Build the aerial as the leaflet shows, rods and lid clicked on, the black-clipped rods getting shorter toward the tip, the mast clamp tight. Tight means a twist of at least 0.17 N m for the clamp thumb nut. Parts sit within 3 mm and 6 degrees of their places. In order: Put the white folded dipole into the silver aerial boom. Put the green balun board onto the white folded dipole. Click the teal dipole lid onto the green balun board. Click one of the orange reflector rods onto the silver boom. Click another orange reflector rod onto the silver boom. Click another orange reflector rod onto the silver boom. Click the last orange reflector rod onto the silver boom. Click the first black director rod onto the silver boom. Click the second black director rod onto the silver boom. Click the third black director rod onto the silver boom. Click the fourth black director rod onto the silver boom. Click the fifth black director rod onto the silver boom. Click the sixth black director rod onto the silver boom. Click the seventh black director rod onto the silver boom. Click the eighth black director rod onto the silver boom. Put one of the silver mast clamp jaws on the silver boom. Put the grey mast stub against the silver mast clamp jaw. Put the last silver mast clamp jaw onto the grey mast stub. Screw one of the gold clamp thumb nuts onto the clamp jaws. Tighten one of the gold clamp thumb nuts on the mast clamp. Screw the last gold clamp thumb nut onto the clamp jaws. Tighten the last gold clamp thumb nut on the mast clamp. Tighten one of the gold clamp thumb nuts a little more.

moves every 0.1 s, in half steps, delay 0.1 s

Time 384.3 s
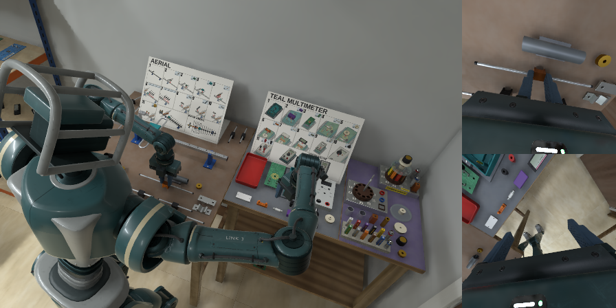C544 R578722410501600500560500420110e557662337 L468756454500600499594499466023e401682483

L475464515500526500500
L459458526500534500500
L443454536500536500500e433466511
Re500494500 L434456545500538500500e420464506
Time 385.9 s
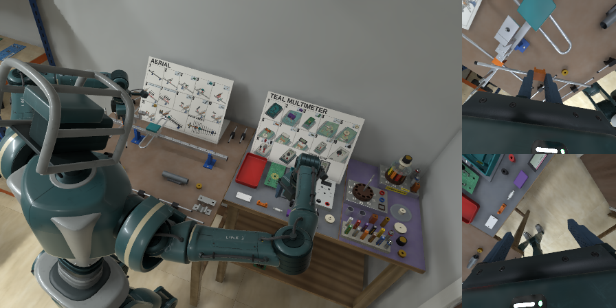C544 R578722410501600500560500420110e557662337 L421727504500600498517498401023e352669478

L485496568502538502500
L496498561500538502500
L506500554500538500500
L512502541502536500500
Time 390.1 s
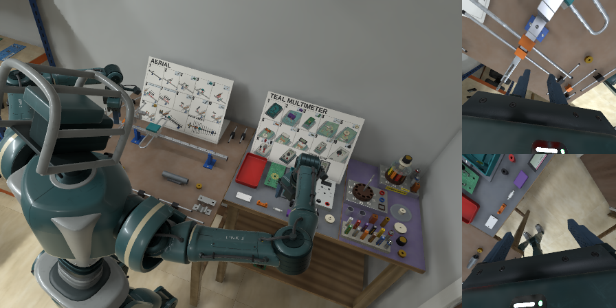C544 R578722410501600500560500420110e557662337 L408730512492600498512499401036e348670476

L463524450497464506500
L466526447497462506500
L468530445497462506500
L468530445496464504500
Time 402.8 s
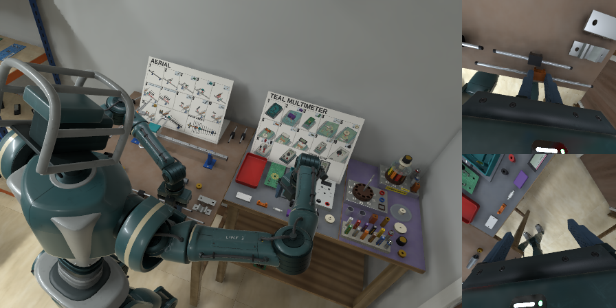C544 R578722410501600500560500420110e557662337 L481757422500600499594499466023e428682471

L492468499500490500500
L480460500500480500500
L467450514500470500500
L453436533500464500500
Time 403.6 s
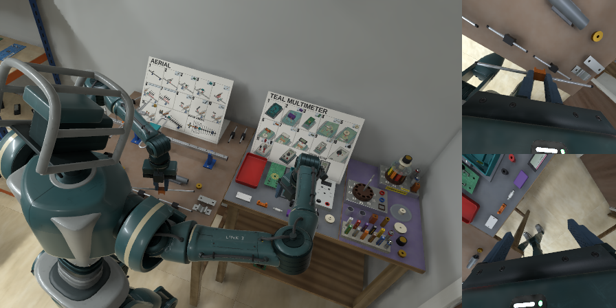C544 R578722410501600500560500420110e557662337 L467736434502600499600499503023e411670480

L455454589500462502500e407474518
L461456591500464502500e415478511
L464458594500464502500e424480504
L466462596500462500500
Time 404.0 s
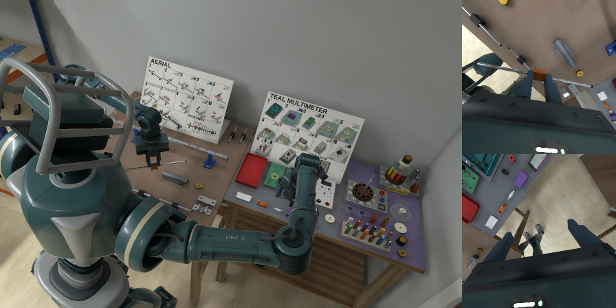C544 R578722410501600500560500420110e557662337 L458726454502600499595499531023e391665484

L466466598500462500500
L466466598500464500500
L466466598500464502500
L466470598502462502500
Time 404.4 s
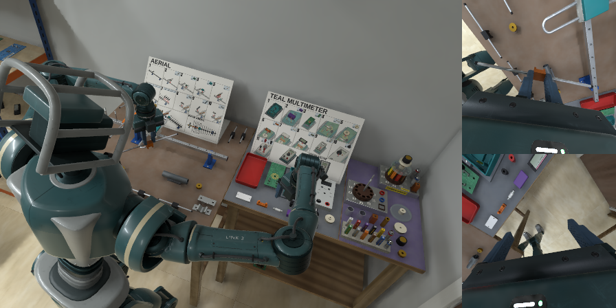C544 R578722410501600500560500420110e557662337 L451718475502600499582499557023e376663484

L468472600502462500500
L468472602500464500500
L468474602500464500500e487490495
L466478600502462500500e494490497
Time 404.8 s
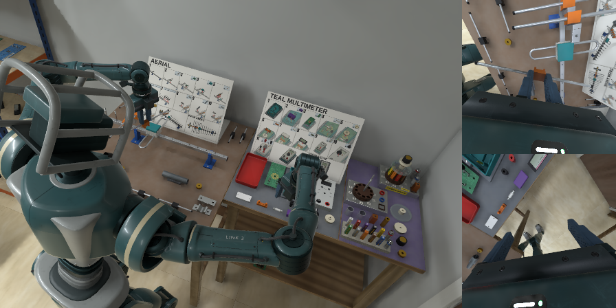C544 R578722410501600500560500420110e557662337 L444712497502600499563500577023e370662483

L469484590502462500500e500496500
L474494575502464502500e506500501
L483508552502472502500e506502501
L493520527502482500500
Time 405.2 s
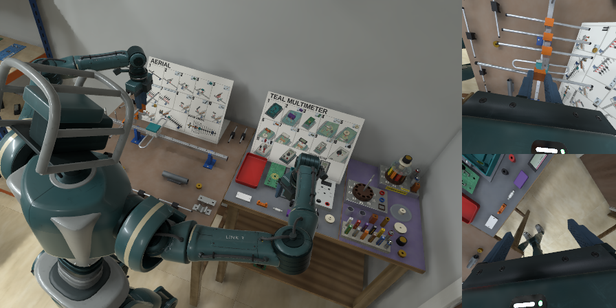C544 R578722410501600500560500420110e557662337 L437709516501600500540500592023e369661482

L499520508500492500500
L498510500500498500500
hold
hold
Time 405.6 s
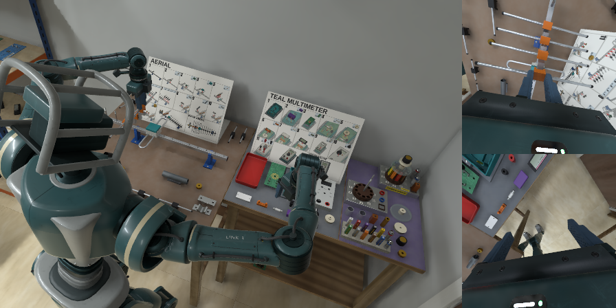C544 R578722410501600500560500420110e557662337 L437712518501600500534499594023e370662483

hold
L502502502
L504506502
L502508502
L500510502
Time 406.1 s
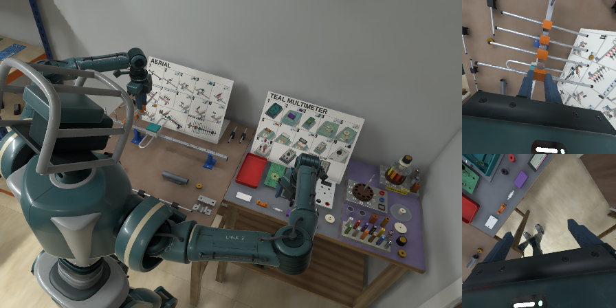C544 R578722410501600500560500420110e557662337 L437713518502600500534499594023e370662483

L500510500
L500512500
L500512500
L500512500
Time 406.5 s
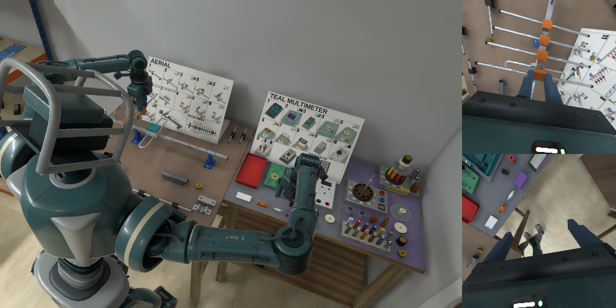C544 R578722410501600500560500420110e557662337 L437715518502600500534499594023e370663483

L502512500
L502510500
L502510500
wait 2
L502504500
L502498500500500500514
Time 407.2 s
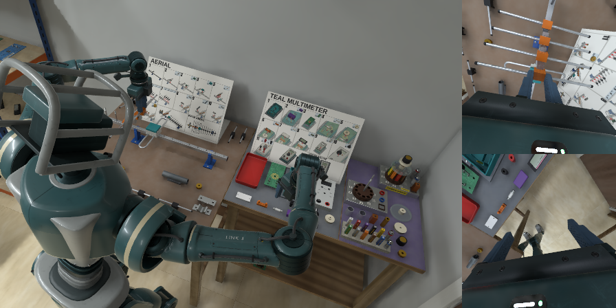C544 R578722410501600500560500420110e557662337 L437716518501600501534499594023e370664483

L502498500500500500509
hold
L500498500
L500496500
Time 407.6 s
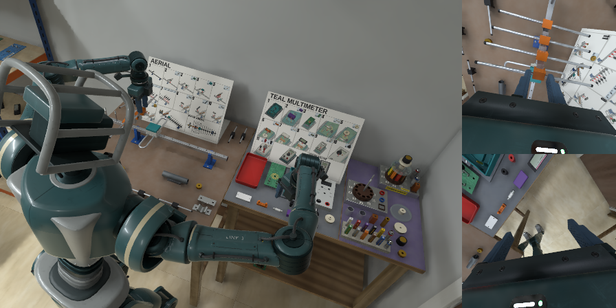C544 R578722410501600500560500420110e557662337 L437716518501600501534499594032e370664483

L500486500
L498478498500504500500
L491476495500514500500
L483482492500526500504
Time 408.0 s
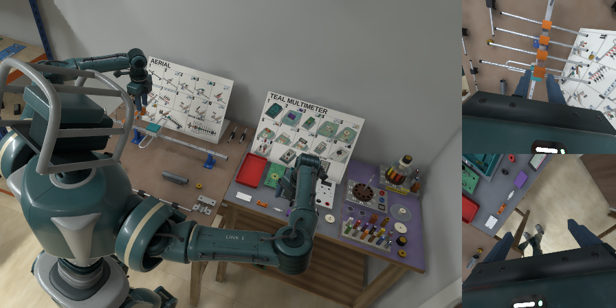C544 R578722410501600500560500420110e557662337 L437713518501600501537499593032e370663483

L472490485500532500500
L461500478500534500500
L453508475500536500500
L449514471498536500500e444504482
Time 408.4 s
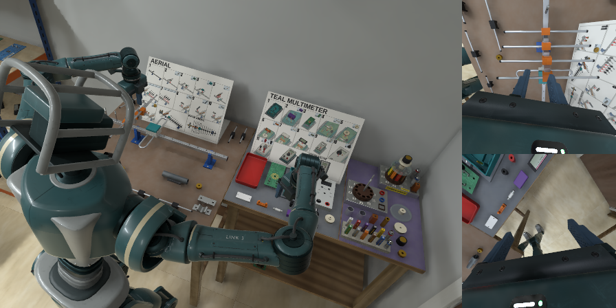C544 R578722410501600500560500420110e557662337 L430711514502600501558499581036e363663481

L447520469498536500500
L445526470500536500500
L443530470500536500500
L442534468498536500500
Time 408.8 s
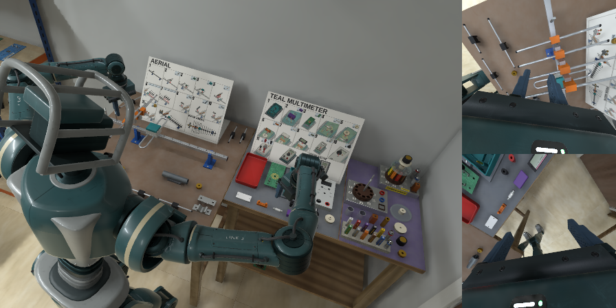C544 R578722410501600500560500420110e557662337 L418716507502600500578498562036e350665477

L447538469498536500500
L449540471500536502500
L454544469500536502500
L460548466500536500500
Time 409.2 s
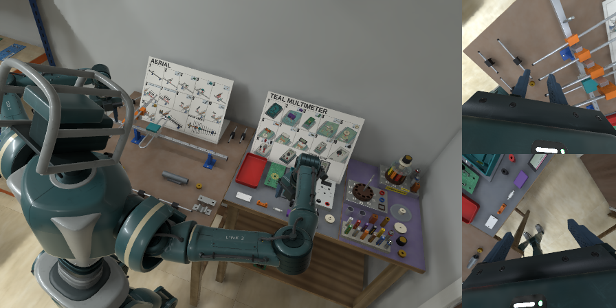C544 R578722410501600500560500420110e557662337 L406724500501600500592499539036e339670471

L466550465500536500500
L470550467500536500500
L473548469498536500500
L475550470498536500500
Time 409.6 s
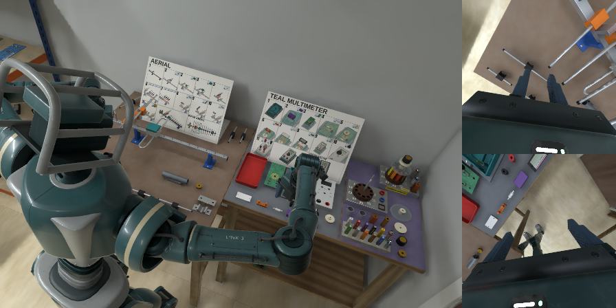C544 R578722410501600500560500420110e557662337 L399735493501600499599499512036e331674464

L481548472500534500500
L485548473500534500500
L490546477500536500500
L494542481500534500500
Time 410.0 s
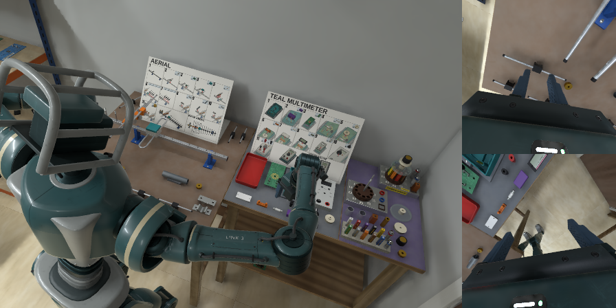C544 R578722410501600500560500420110e557662337 L394746487501600498599499485036e327676460

L497534490500522500500
L500526496500510500500
L500516500500504500500
hold
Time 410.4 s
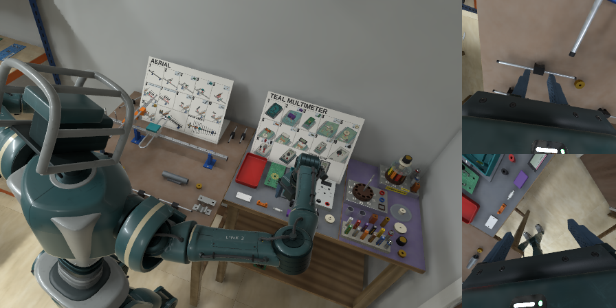C544 R578722410501600500560500420110e557662337 L394753485501600498596499471036e326678460

hold
hold
L500510504
L501520506
L500524504
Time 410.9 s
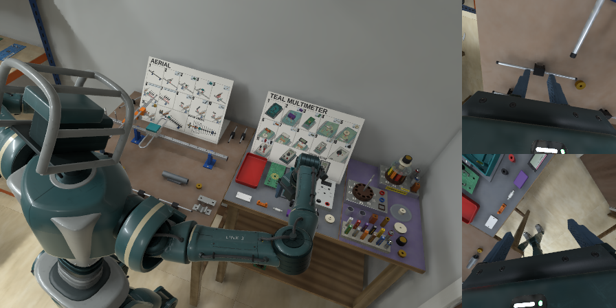C544 R578722410501600500560500420110e557662337 L394754485501600498596499471036e327678460

L500518500
L500510500
hold
hold
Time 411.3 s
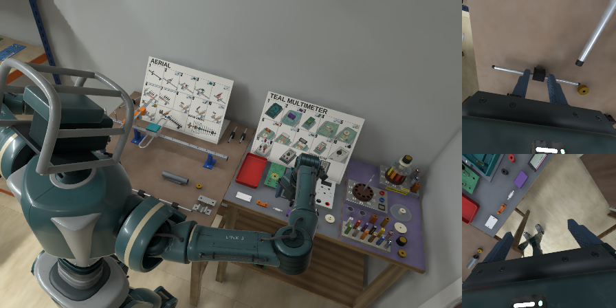C544 R578722410501600500560500420110e557662337 L394758486501600498596499471036e328678461

L500502500500500500476
hold
hold
hold
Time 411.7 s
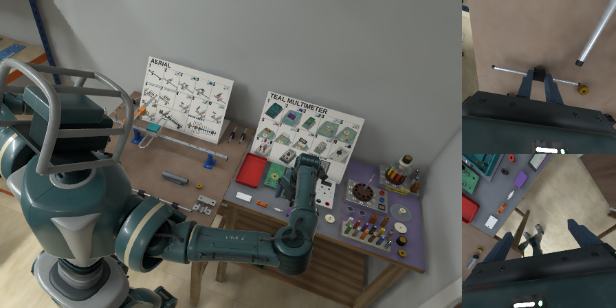C544 R578722410501600500560500420110e557662337 L394758486501600499596499471024e328679461

hold
hold
L500496500
L500484500500498500500
L505472493500492500500
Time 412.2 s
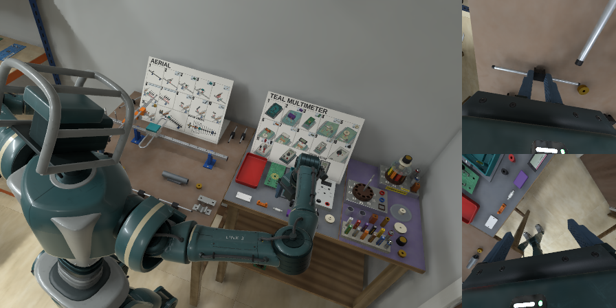C544 R578722410501600500560500420110e557662337 L394757486500600498596499471023e328678461

L514464484500480500500
L531456473500470500500e509488511
L549446467500466500500e523486526
L563442467500464500500e538486534
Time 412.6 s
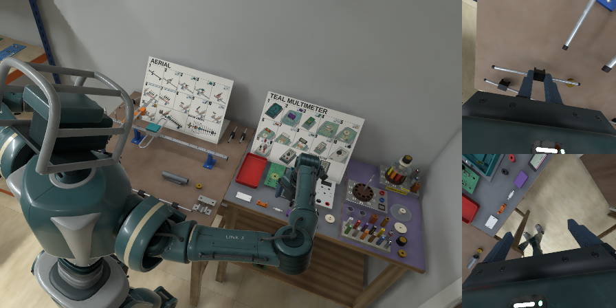C544 R578721410501600500560500420110e557662337 L399748481501600499599499487023e328677462

L570444473500464500500e549484541
L577448484500464500500e564482550
L582456493498464500500e574478551
L585466505498464500500
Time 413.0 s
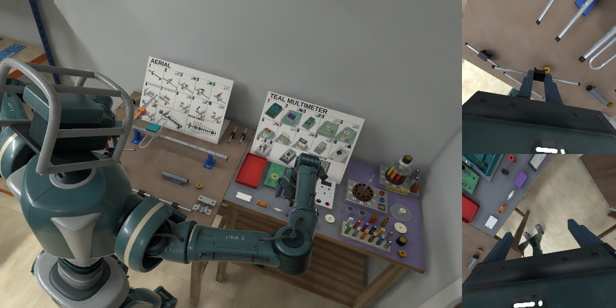C544 R578722410501600500560500420110e557662337 L415736477501600499599500514023e338673471

L584472515500464500500
L583476521500464498500
L580482530502464498500
L576488538502464498500
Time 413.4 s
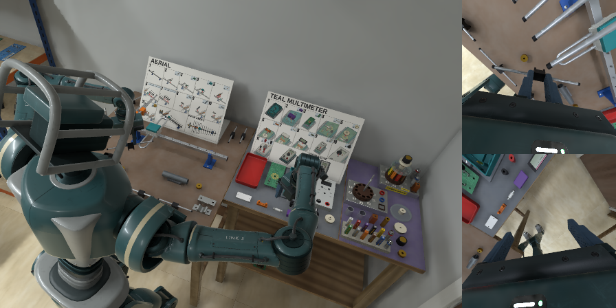C544 R578722410501600500560500420110e557662337 L433730480501600499591500541023e356669480

L571494545500464500500
L564500550500464500500
L556504552502464498500e555494508
L548508555502464498500
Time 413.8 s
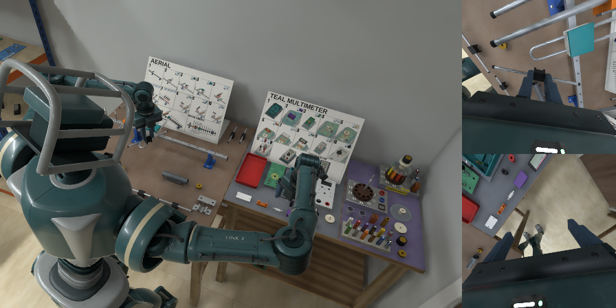C544 R578722410501600500560500420110e557662337 L448729490501600499576500564023e372669484

L542510556502464500500
L534514555500464500500
L528514553502464500500
L519516548502466500500
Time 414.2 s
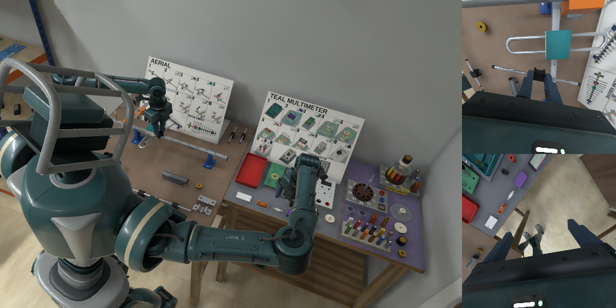C544 R578722410501600500560500420110e557662337 L457732503501600499556500583023e383669485

L510518541502466500500
L505518528502472500500
L501518512500484500500
L500514504500492498500
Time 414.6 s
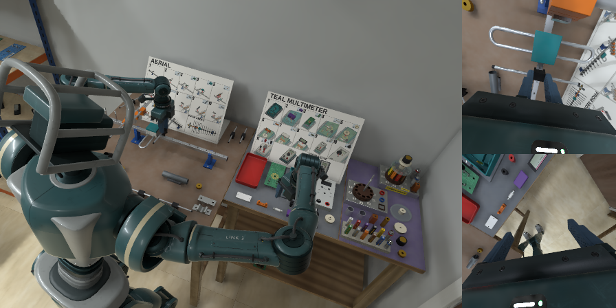C544 R578722410501600500560500420110e557662337 L460735510501600500536499593023e389672485

hold
hold
hold
L498504500
L496510500
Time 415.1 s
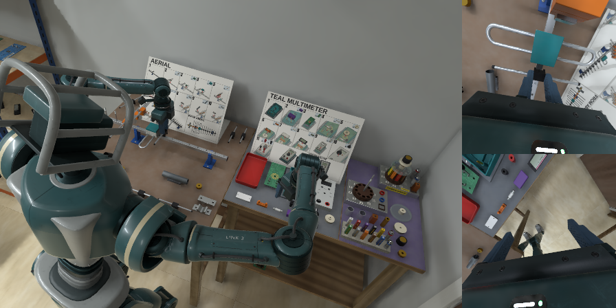C544 R578722410501600500560500420110e557662337 L460737510502600500534499594023e389673485

L498512500
L500512500
L502512500
L500512500
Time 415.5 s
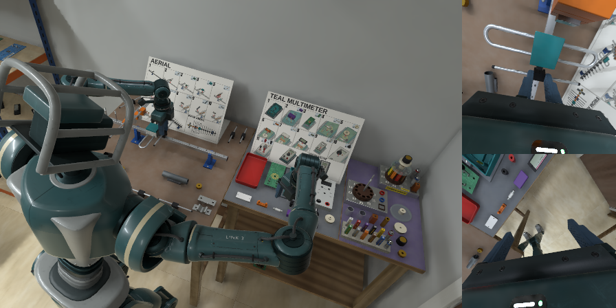C544 R578722410501600500560500420110e557662337 L459739511502600500534499594023e388674485

L500510500
L500512500
L500512500
L502512500
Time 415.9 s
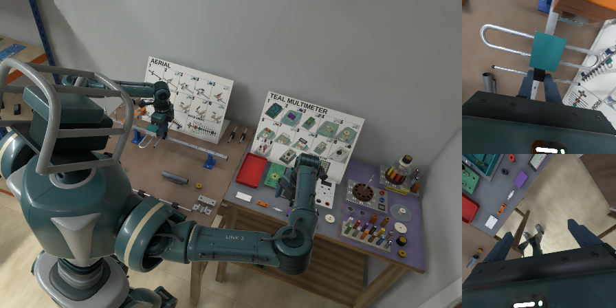C544 R578722410501600500560500420110e557662337 L459741511502600500534499594023e389675485

L502514500
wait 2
L502506500
L502502500500500500515
L504500500500500500509
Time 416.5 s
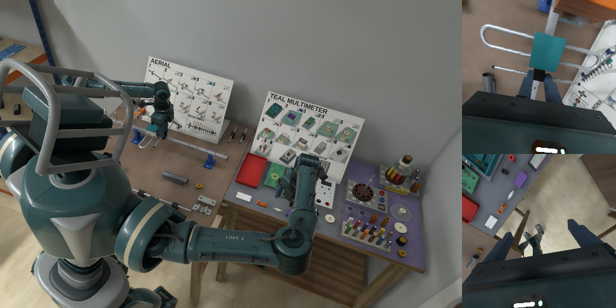C544 R578722410501600500560500420110e557662337 L459741511502600500534499594023e389675485

hold
hold
L500498500e500490498
L500488500500502500500
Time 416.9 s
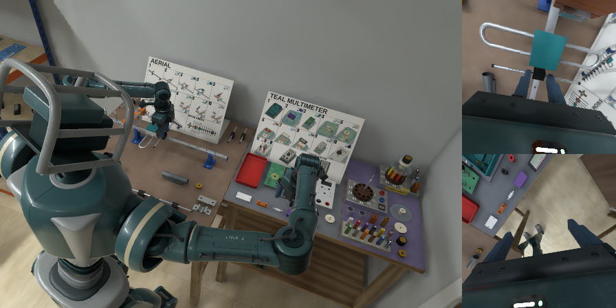C544 R578722410501600500560500420110e557662337 L460741510502600500534499594032e389675485

L498476498500504500500
L494476483500516498500
L490480465498528496504
L485486449497534494500
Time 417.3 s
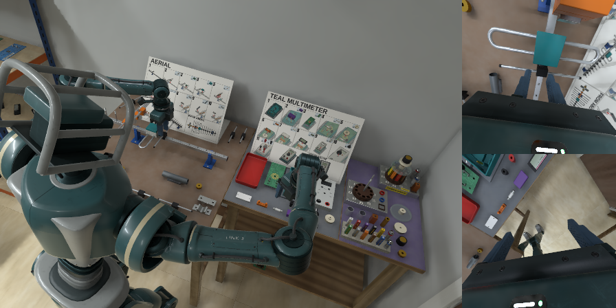C544 R578722410501600500560500420110e557662337 L459737508503600500542499591032e387673485

L479490438497536494500
L473496432496538496500
L469500431496538496500
L462506430496538496500e453500495
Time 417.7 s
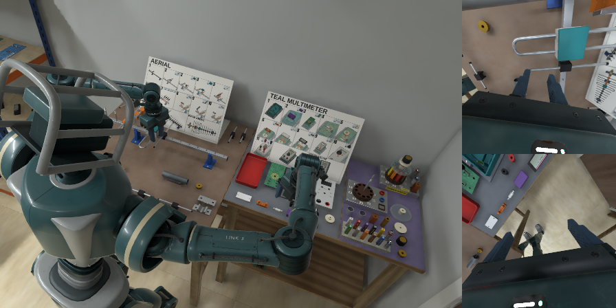C544 R578722410501600500560500420110e557662337 L454735494506600497565499576036e378672485

L459508434494538497500e451500493
L455512434494538497500e449506491
L453516437494538497500e455508491
Re500500500 L450516443494536499500
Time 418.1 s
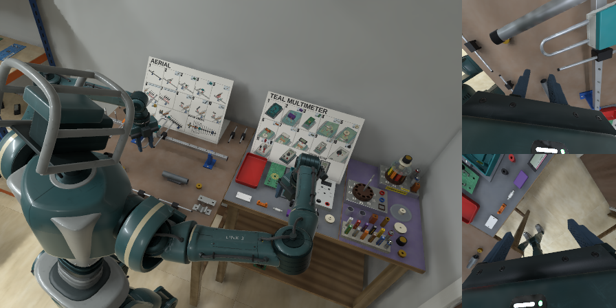C544 R578722410501600500560500420110e557662337 L444737479507599492584498554036e367673483

L448518449494536499500
L449520453492538499500e456512486
L449518455492538499500e458504486
L447520457494536499500e460504484
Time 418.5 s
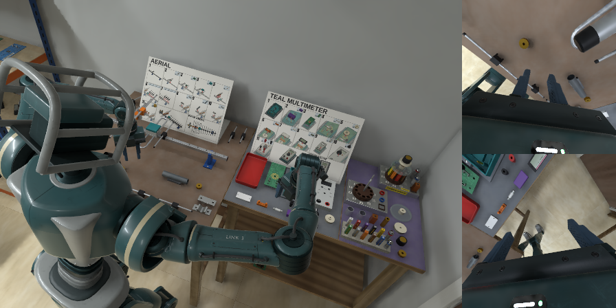C544 R578722410501600500560500420110e557662337 L433741468506599485596499528036e357675481

L445520459494538499500
L446520463494538499500
L446522465492538501500
L448520469492538503500
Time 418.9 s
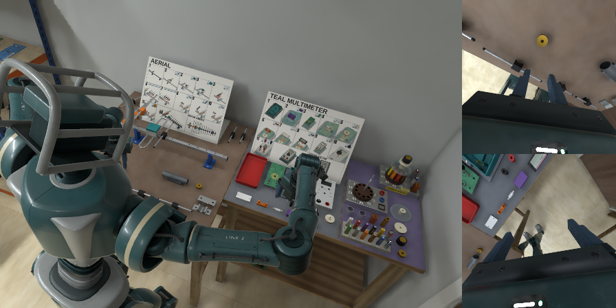C544 R578722410501600500560500420110e557662337 L421745460502598480600498500036e348677477

L451516473494536503500
L457516476494536501500
L464516484494534501500
L479518490496524502500
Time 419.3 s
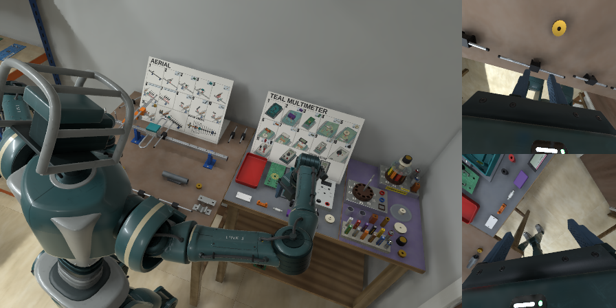C544 R578722410501600500560500420110e557662337 L411749454495597475596498472036e342679473

L492518497498512502500
L498512500498506500500
hold
hold
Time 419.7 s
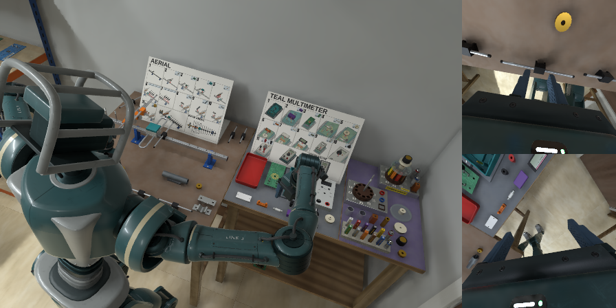C544 R578722410501600500560500420110e557662337 L409752453491596474593498464036e341680473

L500512498
L500524496502500502500
L500526496
L500522500
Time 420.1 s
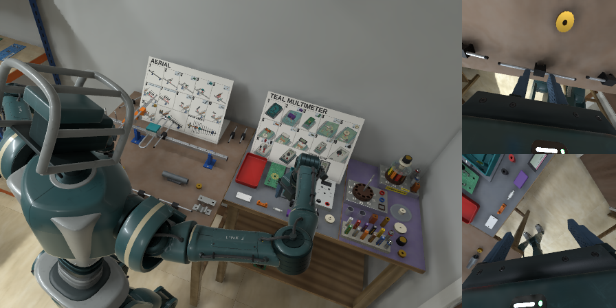C544 R578722410501600500560500420110e557662337 L408755453491596475593499464036e342681473

hold
hold
L500500500
L500500500500500500476
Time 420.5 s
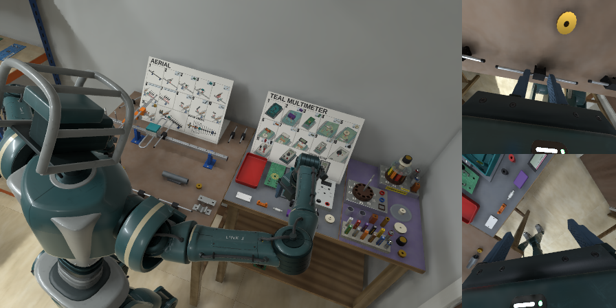C544 R578722410501600500560500420110e557662337 L408757453491596475593499464036e343682473

hold
hold
hold
hold
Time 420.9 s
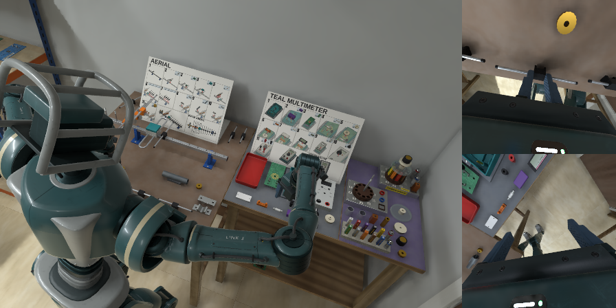C544 R578722410501600500560500420110e557662337 L408757453491596475593499464022e343682473

hold
L500494500
L498482500
L498466498
L496452496e485478494
L491434495e481470490
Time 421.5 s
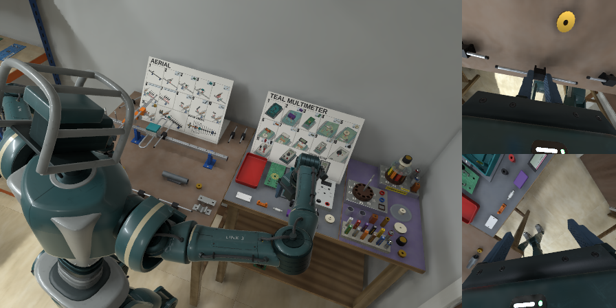C544 R578722410501600500560500420110e557662337 L408753453491596475593499464022e342681473

L489418493
L489414493
L491418493
L495434494
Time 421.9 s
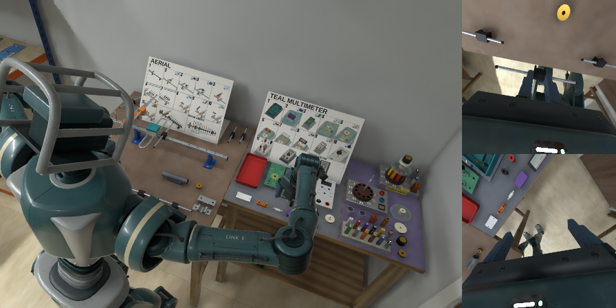C544 R578722410501600500560500420110e557662337 L406737451491597475593499464022e337675470

L498454498
L498474500
L498490500
hold
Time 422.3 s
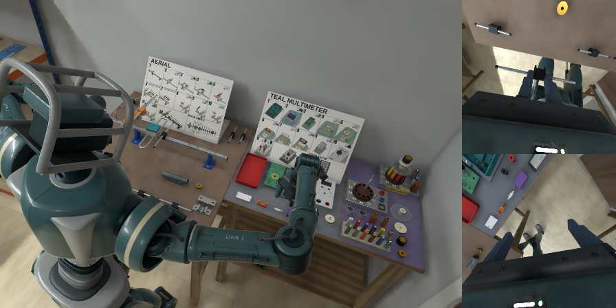C544 R578722410501600500560500420110e557662337 L405726451491596475593500464022e336672469

hold
B500500499
B501503491
B502509477
B504516461
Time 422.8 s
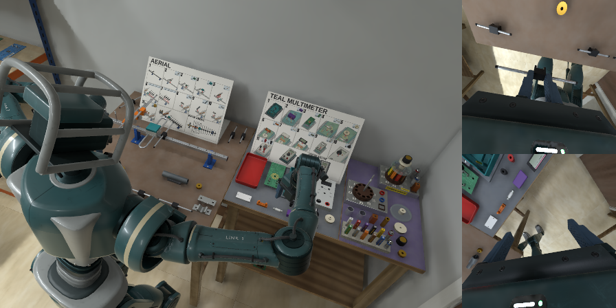C544 R578722408501600500559500419110e557662336 L406726451490596475593500463022e336672470

B507522446
L500500502 B509525437
B509526433
B509526433
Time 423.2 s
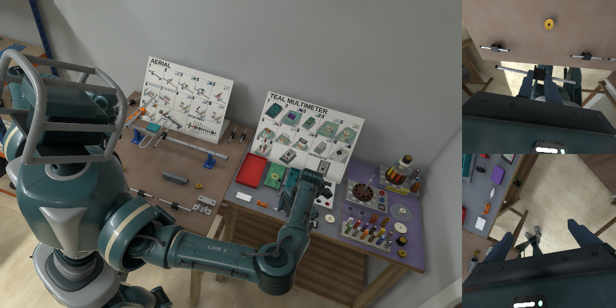C544 R577722392501600500546500411110e545662324 L413726460487596477586499449022e347672489

B508524437
B507521445
B505516459
B503510475
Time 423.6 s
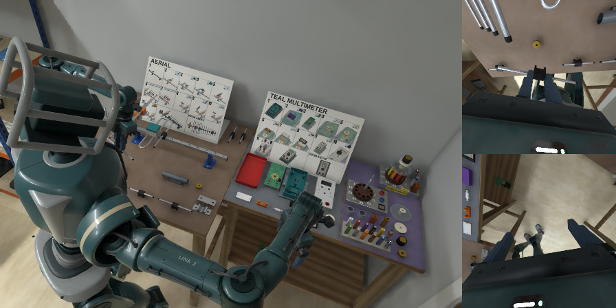C544 R572722372501600500529500404110e527662311 L424726470483596480575499434022e365672511

B501504490
hold
hold
hold
